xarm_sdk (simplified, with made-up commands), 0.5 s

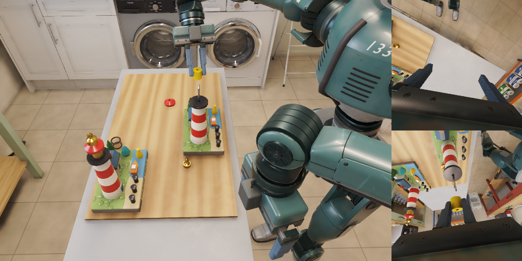R 408 -204 1159, 7 61 -79, -99 12 1, 24. L 420 240 1149, 0 0 -100, 0 100 0, 110. Base. Camera 582 422 1595, -18 -67 -72, -96 27 -1
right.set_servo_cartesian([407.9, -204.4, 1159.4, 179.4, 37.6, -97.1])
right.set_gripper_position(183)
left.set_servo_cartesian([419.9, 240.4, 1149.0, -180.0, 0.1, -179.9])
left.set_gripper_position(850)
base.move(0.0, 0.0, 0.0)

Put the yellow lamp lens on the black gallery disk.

right.set_servo_cartesian([404.6, -200.8, 1152.3, 179.3, 37.5, -96.6])
right.set_gripper_position(3)
left.set_servo_cartesian([420.3, 240.2, 1148.8, -180.0, 0.0, -179.9])
base.move(-0.1, -0.1, 0.0)
